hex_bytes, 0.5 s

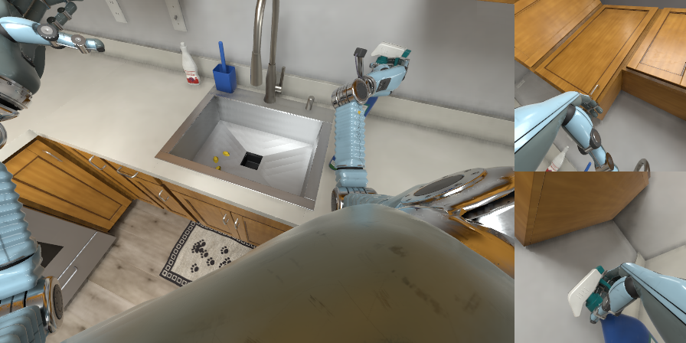R 409 318 608, 2 21 98, 100 -5 -1, 24, tips 14 63 129, 25 105 128, 7 103 128, -11 102 122, -28 99 106. L -295 114 386, 87 11 48, 40 42 -81, 108, tips 16 -23 126, 25 -155 127, 7 -155 127, -11 -156 122, -28 -156 103. Camera 1482, 0 85 53, 100 0 0

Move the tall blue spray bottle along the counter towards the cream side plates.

8277457AF8FC8007CAE8B81080C8008008008008008008008008008008008008008008007FF800800800000800800800800800800800800800800800800800800800
